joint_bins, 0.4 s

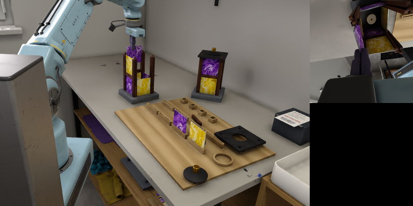R joints 8 52 -18 55 -12 90 8, 697 -172 229, 0 1 -100, -84 -55 0, 1. Torso joints 593. Base. Camera -494 -298 504, 91 1 -42, 3 -100 3

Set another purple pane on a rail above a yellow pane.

127 132 130 139 136 109 134 0 128 128 128 128
